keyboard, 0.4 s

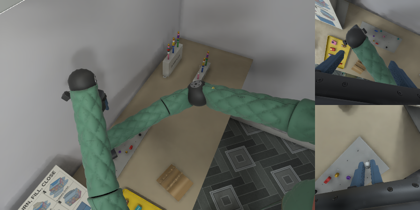R -275 1060 421, 0 100 0, -85 0 -52, 15. L -247 702 465, 0 100 0, 33 0 94, 110. Base. Camera 1123, -2 80 60, 100 2 0

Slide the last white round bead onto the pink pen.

R> d47 r11 w50 q10 x3
